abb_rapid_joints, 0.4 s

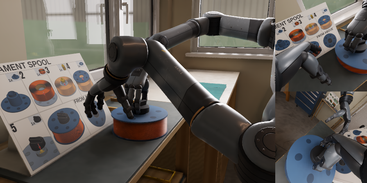R joints 94 45 -89 96 119 -43 -31, 545 64 98, 0 0 -100, 0 100 0, 64, tips 17 3 123, 27 83 125, 6 84 125, -13 40 66. L joints 16 55 -6 122 62 -76 34, 556 241 132, -5 -30 -95, -99 17 0, 96, tips 17 13 122, 29 -106 123, 6 -107 125, -18 -107 121. Torso joints 573. Camera 212 872 361, 38 -90 -23, -92 -39 -1
T_ROB_R: MoveAbsJ [93.5,44.7,-88.6,96.4,118.5,-43.2,-31.3], vmax, fine, tool0;
T_ROB_R: g_MoveTo 64.3;
T_ROB_R: Set_thumb [16.9,2.7,123.5];
T_ROB_R: Set_index [26.9,83.4,124.7];
T_ROB_R: Set_middle [5.6,83.5,124.8];
T_ROB_R: Set_ring [-13.1,40.3,66.4];
T_ROB_L: MoveAbsJ [16.2,55.2,-5.7,122.4,62.4,-76.2,33.8], vmax, fine, tool0;
T_ROB_L: g_MoveTo 96.0;
T_ROB_L: Set_thumb [16.5,12.7,121.6];
T_ROB_L: Set_index [29.1,-106.3,123.4];
T_ROB_L: Set_middle [5.6,-107.0,124.8];
T_ROB_L: Set_ring [-18.0,-107.0,121.4];
Set_torso [573.1];

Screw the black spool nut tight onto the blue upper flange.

T_ROB_R: MoveAbsJ [93.6,44.7,-88.6,96.4,118.5,-43.2,-31.3], vmax, fine, tool0;
T_ROB_R: g_MoveTo 45.9;
T_ROB_R: Set_thumb [17.1,24.2,122.5];
T_ROB_R: Set_index [25.9,73.6,123.6];
T_ROB_R: Set_middle [5.6,74.2,122.7];
T_ROB_R: Set_ring [-13.1,40.3,63.4];
T_ROB_L: Set_thumb [16.6,12.5,121.6];
T_ROB_L: Set_index [28.8,-105.8,123.3];
T_ROB_L: Set_middle [5.6,-106.5,124.2];
T_ROB_L: Set_ring [-18.0,-106.2,121.2];
